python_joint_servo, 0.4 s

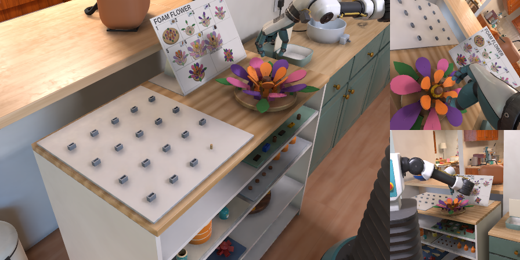R joints -3 62 117 37 -73 39, 438 -455 175, -3 -7 -100, 97 -25 -1, 44, tips 15 17 124, 23 77 126, 6 76 126, -10 40 66, -21 39 60. Torso joints 397. Base. Camera 796 781 774, -6 -80 -59, -100 8 -2
arm.servo_j([-0.052, 1.082, 2.050, 0.651, -1.271, 0.682])
arm.gripper.move(0.044)
arm.move_thumb(0.015, 0.017, 0.124)
arm.move_index(0.023, 0.077, 0.126)
arm.move_middle(0.006, 0.076, 0.126)
arm.move_ring(-0.010, 0.040, 0.066)
arm.move_little(-0.021, 0.039, 0.060)
torso.move(0.397)
base.move(0.000, 0.000, 0.000)

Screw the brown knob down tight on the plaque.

arm.servo_j([-0.034, 1.094, 2.188, 0.651, -1.490, 0.597])
arm.move_ring(-0.010, 0.040, 0.065)
arm.move_little(-0.021, 0.039, 0.059)
